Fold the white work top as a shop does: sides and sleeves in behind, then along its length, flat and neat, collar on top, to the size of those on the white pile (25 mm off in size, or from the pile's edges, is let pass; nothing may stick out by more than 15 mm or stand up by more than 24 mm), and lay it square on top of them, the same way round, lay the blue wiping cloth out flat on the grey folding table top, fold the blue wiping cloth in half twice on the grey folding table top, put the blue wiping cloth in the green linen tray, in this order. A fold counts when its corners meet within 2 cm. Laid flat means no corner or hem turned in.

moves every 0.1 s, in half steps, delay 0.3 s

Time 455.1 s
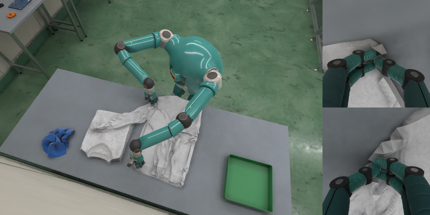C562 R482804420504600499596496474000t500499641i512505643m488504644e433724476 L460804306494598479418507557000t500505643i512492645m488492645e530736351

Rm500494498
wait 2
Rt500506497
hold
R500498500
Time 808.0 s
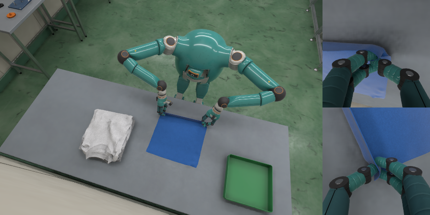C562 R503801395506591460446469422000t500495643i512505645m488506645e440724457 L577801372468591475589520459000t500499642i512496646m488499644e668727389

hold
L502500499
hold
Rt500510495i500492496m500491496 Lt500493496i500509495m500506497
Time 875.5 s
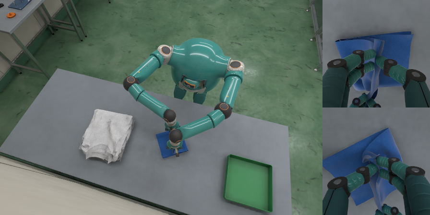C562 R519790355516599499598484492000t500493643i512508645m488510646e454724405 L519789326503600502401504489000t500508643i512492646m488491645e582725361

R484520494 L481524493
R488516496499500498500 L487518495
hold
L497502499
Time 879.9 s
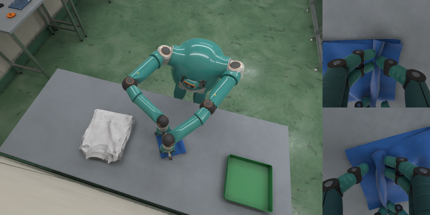C562 R503799352504600500600496505025t500479645i512520646m488520647e452727407 L509799324501600500401501484000t500508643i512491646m488491645e566734371

R473500496499492506500 L496502498498496501500
R475500495499492506500 L498504497499496503500e497504502
R476498497501492504500 L494504502499496503500e497504502
R476494497499494503500 L496504498e498502501
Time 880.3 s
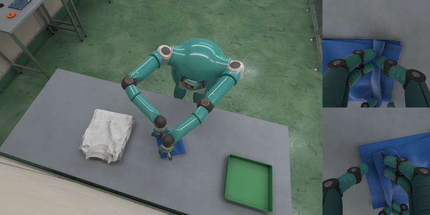C562 R497799351500600500599500511026t500478645i512521646m488521647e451727408 L507800324500600500402500481000t500508643i512492646m488491645e564735373

R479492497499494503500e493488507 L497504499500498500500
R483486500 Lm500507497e495502503
R486476497
R488478501500498500500
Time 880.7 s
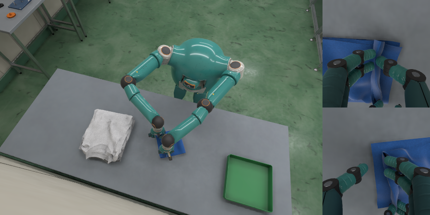C562 R492798350497600500599503516026t500478645i512521647m488521647e449726409 L507801323499600500402499478000t500508643i512492646m488491645e563736374

R491476501 L499500498
R494486502
L498500501e503500498
hold
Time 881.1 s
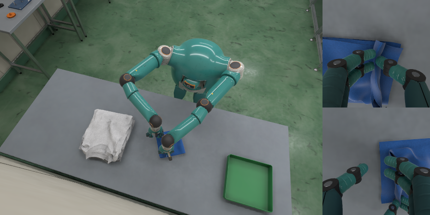C562 R489794350496600499598504519026t500478645i512521647m488521647e448723410 L507801323499600500403499478000t500508643i512492645m488492645e562736374

hold
hold
hold
hold
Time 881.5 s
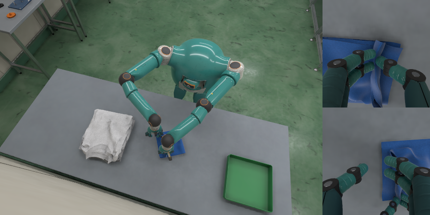C562 R488793350496600500598504519026t500478645i512521647m488521647e448723411 L507801323499600500403499478000t500508643i512492645m488492645e562736374

R506500498501500497500
R515502497502500492500m500501500
R522504497503500486500
R527506497502500484500t500499500i500501500m500501500
R527508497503500486500
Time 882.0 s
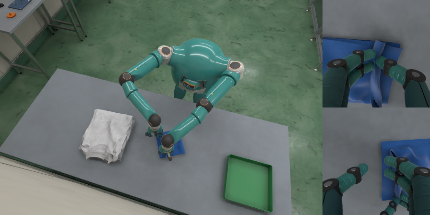C562 R488793350497600500598503519026t500478645i512521647m488521647e448723411 L507801323499600500403499478000t500508643i512492645m488492645e562736374

R524510496503500486500
R519514497
R514518500
R510522501
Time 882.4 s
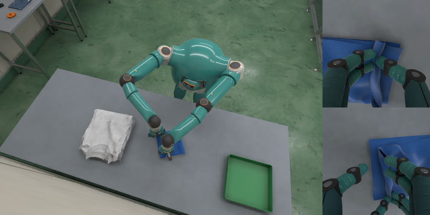C562 R494794349507600501598493519027t500477645i512522647m488521647e448725410 L507801323499600500403499478000t500508643i512492645m488492645e561736374

R504522499
R502520499
R502516499
R500516500
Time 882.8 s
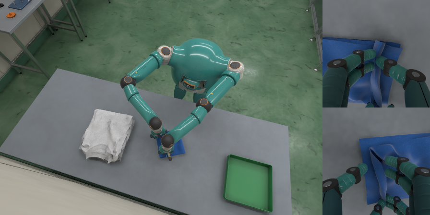C562 R497797349511599502598489519028t500477645i512522647m488522647e449728409 L507801323499600500403499478000t500508643i512492645m488492645e561736375

R500516500
R500512500
R500508500
R500506500
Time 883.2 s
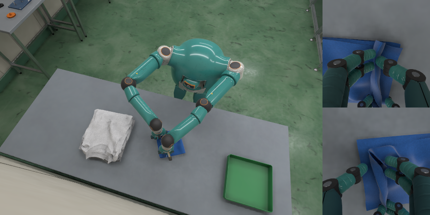C562 R498801349511599502598489519028t500477645i512522647m488522647e450730408 L507801323499600500403499478000t500508643i512492645m488492645e561736375

hold
hold
hold
L500500500499500503500
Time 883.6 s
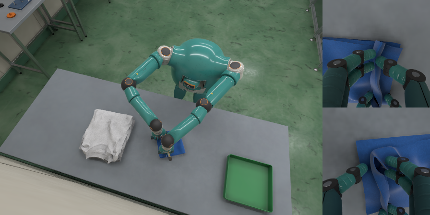C562 R498803349511599502598489519028t500477645i512522647m488522647e450731408 L507801323499600500403499478000t500508643i512492645m488492645e561736375

L497498499499502503500
L498498497501504504500
L493498500501504504500
L494498499499504506500
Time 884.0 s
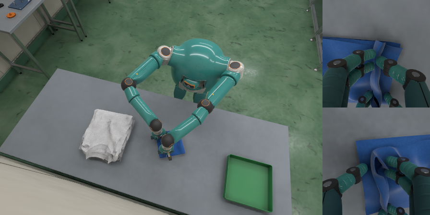C562 R498803349511599502598489519028t500477645i512522647m488522647e450731408 L506801323498600499403498478000t500508643i512492645m488492645e563736373

L493498500499504506500
L496500498499504506500
L493502500499504503500
L494502499499504503500
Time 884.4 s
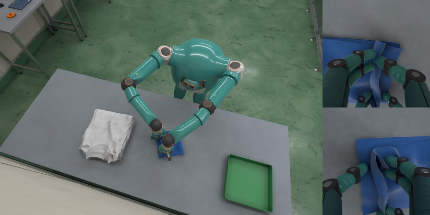C562 R498803349511599502598489519028t500477645i512522647m488522647e450731408 L505800323494600499402494481000t500508643i512492645m488492645e566735371

L494502502
hold
hold
hold
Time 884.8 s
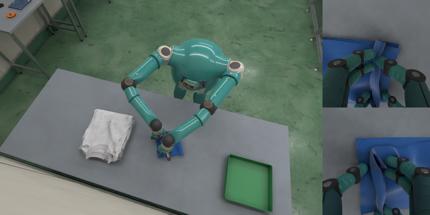C562 R498803349511599502598489519028t500477645i512522647m488522647e450731408 L504801323492600499402492484000t500508643i512492645m488492645e566735370

hold
R500498500500500507500 L499500498499500506500
R500496500497500514500t500499500i500501500m500502500 L497500499498500508500
R500496500497500517500 L500500500499500510500t500495498i500504498m500504498
R498496501497500517500t500496500i500504500m500504500 L497498502499500510500t500503500i500498500m500498500
R497496499498500518500 L496496501498500511500t500510502i500492501m500492501
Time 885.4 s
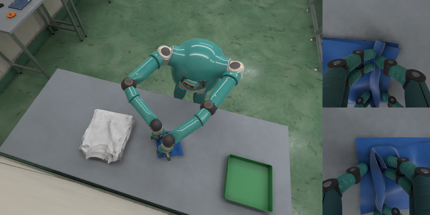C562 R497803349509600502598491519028t500477645i512522647m488522647e450731408 L503801323490600499402490484000t500508643i512492645m488492645e568735369

R497498499498500518500t500496500i500504500m500503500 L494496499499500513500t500509502i500493501
R497496499497500517500t500495500i500505500m500505500 L496496498499500513500t500513501i500488501m500488501
R494494499496500515500 L494494499499500510500t500505501i500495501m500495501
R494494499496500515500t500494500i500507500m500507500 L493494500498500508500t500510500i500489500m500490500
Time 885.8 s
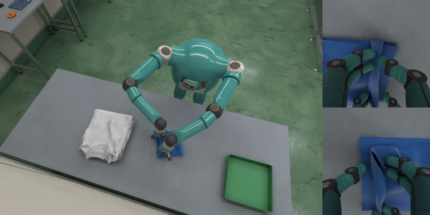C562 R497802349496600500598504519034t500474645i512525647m488525647e453728406 L503800323483598497403483484005t500511644i512489646m488489645e575734364

R494494499497500514500t500497500i500504500m500504500 L491496501498502508500t500504500i500496500m500496500
R494496499499500513500t500493500i500508500m500508500e513486491 L493496497499500510500t500511500i500489500m500489500
R494496499499500513500t500494500 L494494499499500510500t500509500i500491500m500491500
hold
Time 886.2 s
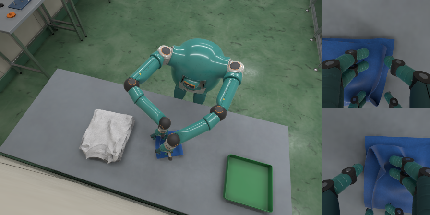C562 R496801348484599497597516519045t500468646i512530647m488530647e455726404 L501799323475597496404475484027t500522646i512479647m488479647e580734361

hold
hold
hold
R498492497499500503500 L493500497499500503500
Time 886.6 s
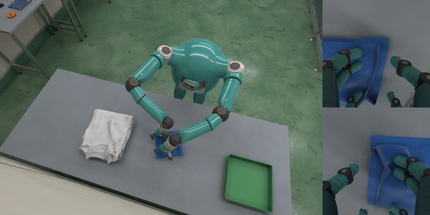C562 R494801348476597496595524518058t500462646i512537647m488537647e458724402 L500798322470595496406469485048t500533646i512468647m488469647e583734360

R493486493499500506500 L486500497499500506500
R488488489 L483500497497500507500
R482492488499500503500 L482500495497500507500
R477496491499500503500 L482498495499500506500
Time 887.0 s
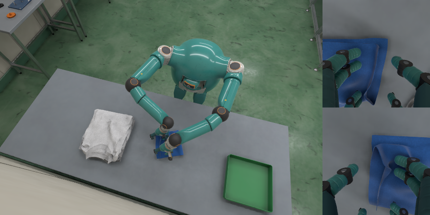C562 R494799348475597495595525518060t500461645i512538647m488538647e458723402 L499798322468595496406468485050t500534646i512467647m488467647e583734360

R476496492499500503500 L483496497501500504500
R475498495499500503500 L483496497499500506500
R477496494499500503500 L485494496499500506500
R479490497 L489490498
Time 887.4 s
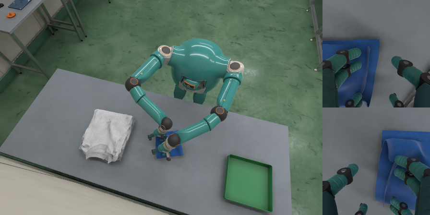C562 R490798346473596495594528518060t500461645i512538647m488538647e458722402 L495798321464593495408464485050t500534646i512467647m488467646e581735361

R483484500 L490484499
R485480503 L492482498
R489480505 L493480497
R494478506 L497478499
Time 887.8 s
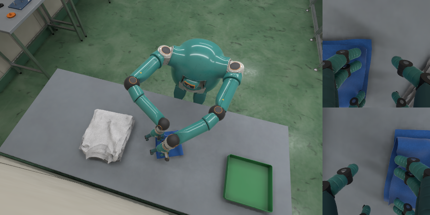C562 R485796345472596495594529518060t500461645i512538647m488538647e456722404 L492796321462592494409461486050t500534646i512467647m488467646e579736362

R501478509501500497500 L501478502501500497500
R505478511 L506478501501500494500
R505476511501500497500 L506478501500500493500
R504476509501500497500 L506478501500500493500
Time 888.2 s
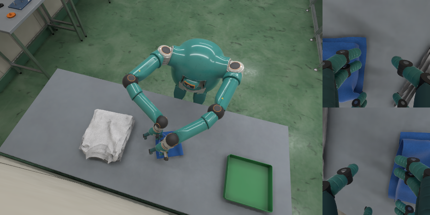C562 R483792346472596495594529518060t500461645i512538647m488538647e454720406 L491792320462592494409461486050t500534646i512467647m488467646e577733363

R504478509502500496500 L506478501501500494500
R506478508502500496500 L506478501501500494500
R506480508501500497500 L506480501501500494500
R502488506 L503488501
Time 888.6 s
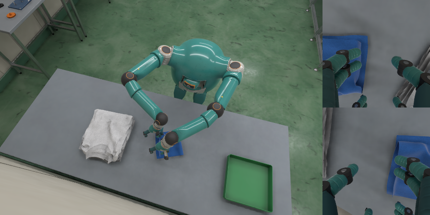C562 R484787348474596495595526518060t500461645i512538647m488538647e452717408 L492787321466594495407466485050t500534646i512467647m488467646e575730364

R499496503
L500500500
hold
hold
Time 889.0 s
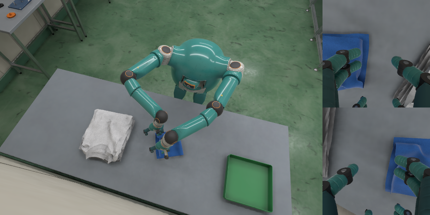C562 R485783350476597495595525518060t500461645i512538647m488538647e451715409 L493784321469595495406469485050t500534646i512467647m488467646e574728365

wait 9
R499500498501496497500 L508500502502492499500t500499500
R497500495501494497500t500499500i500501500m500501500 L518502505503484498500i500501500
R496500493502490499500 L527502508505474497500t500495499i500504499m500503499
R496500491502488499500t500498500i500502500m500502500 L535502513507466496500t500497500i500503500m500503500
R495500489501486497500i500501500m500501500 L539502512507464496500t500496500i500503500m500503500
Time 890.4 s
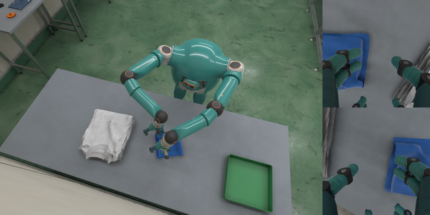C562 R485783349476597495595524520060t500461645i512538647m488538647e451715409 L494784321469595495406469483050t500534646i512467647m488467646e575727364

R495500489501486497500i500502500m500502500 L539504512508464494500t500499500
R495502489502486499500t500499500i500501500m500501500 L538504513508464494500t500496500i500503500m500502500
R497502488503486498500 L534502515507464496500t500499500i500502500m500502500
R497502485502486496500 L534504518506462494500t500496500i500503500m500502500
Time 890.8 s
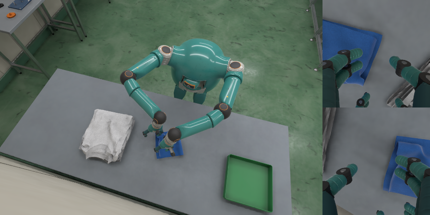C562 R484784348478597494593522528062t500460645i512539647m488539647e451716409 L501784323473596492412473461043t500530645i512470647m488470646e584725360

R498504482501486497500 L532506519508462494500t500499500i500501500m500502500
R499506481501484497500 L530508523508464494500t500497500i500503500m500502500
R503506479502484496500 L528508524508464494500t500500501i500501500m500502500
R506506477502484496500 L525510526507464496500t500497500i500502500
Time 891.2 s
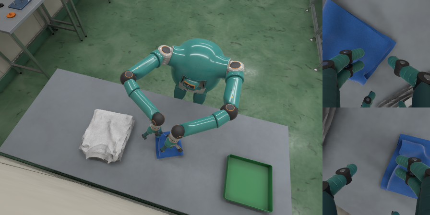C562 R483784345481598494590520538064t500459645i512540647m488540647e451717409 L509785327479597490425478437038t500527645i512473647m488472646e591722357

R505506475502484499500 L523510528507464496500t500499500m500502500
R505506475502484499500 L525510529508464494500
R505506475501482497500 L525510529508462494500i500502500m500502500
R508508473502482496500 L522512529507462496500t500496499
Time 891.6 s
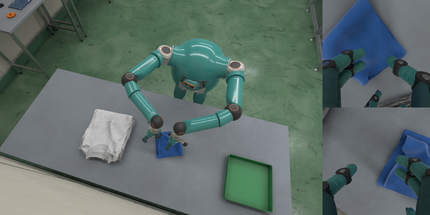C562 R484785340484599493586517549064t500459645i512540647m488540647e453718407 L515787332485598491445484418034t500525646i512475646m488474646e595721356

R511510473502482496500 L517512529507464496500t500499500i500501500
R517514472502478496500 L515514529508464494500
R521518471502474496500 L510518529508464494500t500502500
R526520468504470495500 L506524530507464493500t500501500
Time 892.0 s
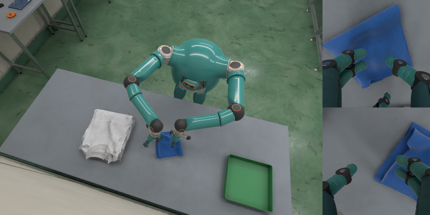C562 R485786335487599493579515559064t500459645i512540647m488540647e456721404 L520789338491599493469490405030t500524645i512477646m488476646e598720356

R529520468503470493500 L504524531506464494500
R527522472501472494500 L500524529507464496500
R525524476502474496500 L500526524507468496500
R521526481501484497500 L501526519503480498500
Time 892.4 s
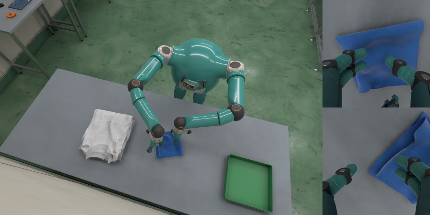C562 R490790328492599494567510574064t500459645i512540647m488540647e462724399 L523793345497600496495496400030t500524645i512477646m488477646e597721356

R515526487500494500500 L501524512
R509524492 L502520506
R506522494500500500500 L499518503
R502522496 L498516501
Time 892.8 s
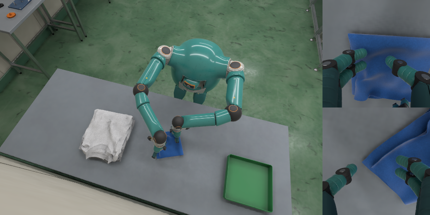C562 R495795323496600494553507584064t500459645i512540647m488540647e469729395 L523798350500600500517500402030t500524645i512477646m488477646e595723356

R501520497 L500514500
R499514498 L500510500
R499508498 L500506500
hold
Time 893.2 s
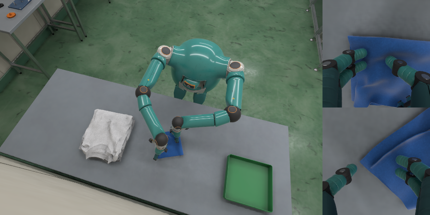C562 R497800322496600494553507585064t500459645i512540647m488540647e472732394 L523803351500600500518500402030t500524645i512477646m488477646e595725356

hold
hold
R498500497 L500502500
R496502493498500501500
